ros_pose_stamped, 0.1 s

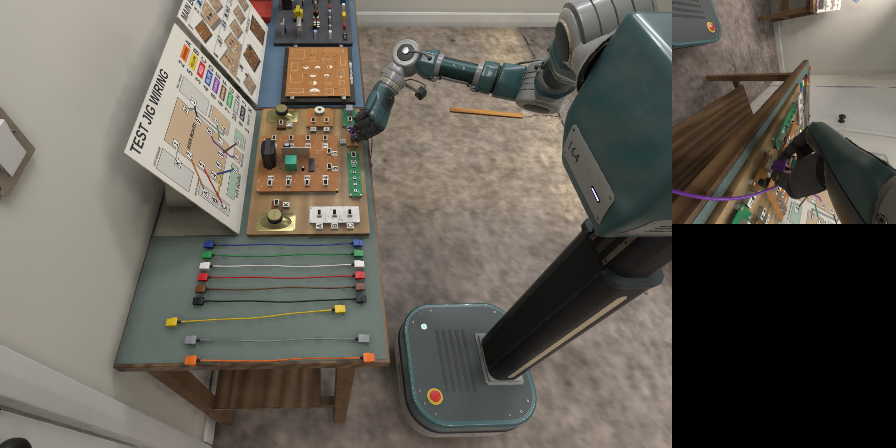R 377 -417 828, 72 0 -69, -3 100 -3, 3, tips 15 35 124, 16 59 126, 6 45 62, -11 43 56, -22 42 51. Base. Camera 455 369 1550, -3 -57 -82, -100 3 1
pose: {position: {x: 0.3768, y: -0.4167, z: 0.8275}, orientation: {x: -0.022, y: 0.919, z: -0.007, w: 0.392}}
gripper: {position: 0.0026}
thumb: {thumb_x: 0.0155, thumb_y: 0.0346, thumb_z: 0.1242}
index: {index_x: 0.0162, index_y: 0.0590, index_z: 0.1256}
middle: {middle_x: 0.0063, middle_y: 0.0454, middle_z: 0.0623}
ring: {ring_x: -0.0105, ring_y: 0.0430, ring_z: 0.0556}
little: {little_x: -0.0220, little_y: 0.0419, little_z: 0.0509}
base: {forward: 0.0000, left: 0.0000, turn_left: 0.000}

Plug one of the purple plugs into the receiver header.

pose: {position: {x: 0.3767, y: -0.4162, z: 0.8251}, orientation: {x: -0.021, y: 0.920, z: -0.007, w: 0.392}}
gripper: {position: 0.0000}
thumb: {thumb_x: 0.0195, thumb_y: 0.0625, thumb_z: 0.1123}
index: {index_x: 0.0209, index_y: 0.0319, index_z: 0.1124}
middle: {middle_x: 0.0063, middle_y: 0.0454, middle_z: 0.0622}
ring: {ring_x: -0.0108, ring_y: 0.0433, ring_z: 0.0551}
little: {little_x: -0.0215, little_y: 0.0418, little_z: 0.0509}
base: {forward: 0.0000, left: 0.0001, turn_left: 0.000}
